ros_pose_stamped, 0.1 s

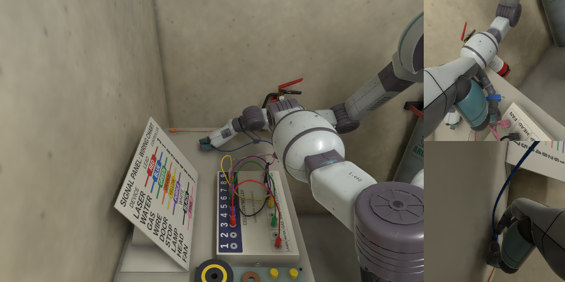R 791 -349 8, 59 -57 -57, 70 71 1, 9, tips 24 38 133, 26 79 135, 9 55 93. L 518 -103 128, 17 -6 -98, 33 94 0, 1, tips 24 -42 133, 27 -72 135, 9 -56 78. Base. Camera 703 747 761, 5 -83 -56, -100 -4 -3
right_pose: {position: {x: 0.7914, y: -0.3494, z: 0.0077}, orientation: {x: 0.338, y: 0.818, z: -0.172, w: 0.432}}
right_gripper: {position: 0.0085}
right_thumb: {thumb_x: 0.0241, thumb_y: 0.0378, thumb_z: 0.1332}
right_index: {index_x: 0.0260, index_y: 0.0788, index_z: 0.1354}
right_middle: {middle_x: 0.0088, middle_y: 0.0547, middle_z: 0.0932}
left_pose: {position: {x: 0.5185, y: -0.1029, z: 0.1283}, orientation: {x: 0.166, y: 0.982, z: -0.014, w: 0.089}}
left_gripper: {position: 0.0014}
left_thumb: {thumb_x: 0.0244, thumb_y: -0.0424, thumb_z: 0.1332}
left_index: {index_x: 0.0270, index_y: -0.0719, index_z: 0.1354}
left_middle: {middle_x: 0.0089, middle_y: -0.0565, middle_z: 0.0778}
base: {forward: 0.0000, left: 0.0000, turn_left: 0.000}

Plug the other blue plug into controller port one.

right_pose: {position: {x: 0.7914, y: -0.3493, z: 0.0056}, orientation: {x: 0.335, y: 0.820, z: -0.173, w: 0.430}}
right_gripper: {position: 0.0056}
right_thumb: {thumb_x: 0.0241, thumb_y: 0.0403, thumb_z: 0.1331}
right_index: {index_x: 0.0266, index_y: 0.0752, index_z: 0.1354}
right_middle: {middle_x: 0.0088, middle_y: 0.0547, middle_z: 0.0934}
left_pose: {position: {x: 0.5190, y: -0.1029, z: 0.1281}, orientation: {x: 0.166, y: 0.982, z: -0.015, w: 0.089}}
left_gripper: {position: 0.0000}
left_thumb: {thumb_x: 0.0246, thumb_y: -0.0488, thumb_z: 0.1309}
left_index: {index_x: 0.0283, index_y: -0.0649, index_z: 0.1321}
left_middle: {middle_x: 0.0089, middle_y: -0.0565, middle_z: 0.0777}
base: {forward: 0.0000, left: -0.0001, turn_left: 0.000}
